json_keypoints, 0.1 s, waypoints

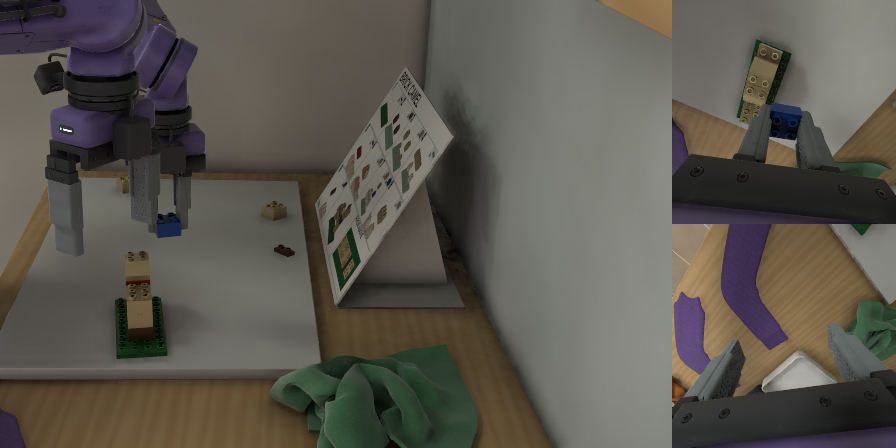R 454 -318 281, 0 0 -100, 56 83 0, 94. L 475 0 163, 0 1 -100, 94 33 0, 30. Base. Camera 617 -1268 662, 6 93 -37, 100 -5 5
{"right": {"points": [453.4, -318.2, 401.0, 421.7, -365.4, 281.0, 486.1, -271.3, 281.1]}, "left": {"points": [474.6, -0.4, 283.2, 498.6, 8.8, 163.3, 451.0, -8.0, 163.1]}, "base": [0.0, 0.0, 0.000]}

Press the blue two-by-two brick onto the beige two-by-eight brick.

{"right": {"points": [454.8, -317.7, 401.4, 422.5, -364.6, 281.4, 486.5, -270.2, 281.5]}, "left": {"points": [449.9, -48.7, 266.8, 469.9, -44.3, 146.9, 430.4, -53.0, 146.8]}, "base": [-0.1, 0.0, 0.000]}
